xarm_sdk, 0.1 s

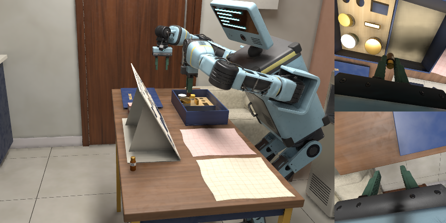R 525 -407 137, 0 0 -100, 100 -1 0, 48. L 456 -5 126, 0 0 -100, 0 100 0, 19. Base. Camera 859 1498 589, -18 -92 -35, -98 18 4
right.set_servo_cartesian([524.8, -407.2, 137.0, 180.0, -0.1, 89.6])
right.set_gripper_position(375)
left.set_servo_cartesian([456.2, -5.0, 126.1, 179.8, 0.0, 179.9])
left.set_gripper_position(146)
base.move(0.0, 0.0, 0.0)

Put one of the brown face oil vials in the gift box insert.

right.set_servo_cartesian([524.8, -407.2, 136.8, 180.0, -0.1, 89.6])
left.set_servo_cartesian([427.7, -33.1, 125.1, 179.9, -0.1, 179.9])
left.set_gripper_position(101)
base.move(0.0, -0.1, 0.0)
